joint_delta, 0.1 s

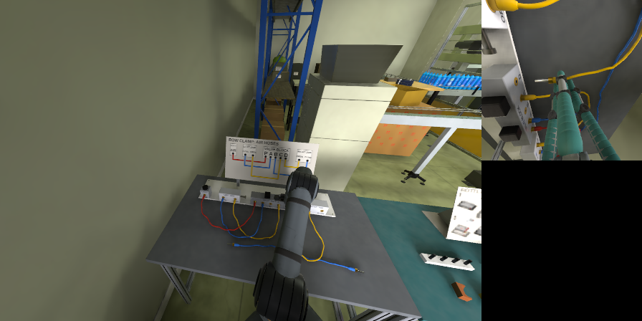R joints -47 60 63 70 -15 56 18, 616 7 58, -2 1 -100, -73 -68 1, 18. Torso joints 859. Base. Camera 27 183 860, 80 14 -58, 17 -99 0

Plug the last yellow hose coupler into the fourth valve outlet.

R533455530452497511507493 B500500500
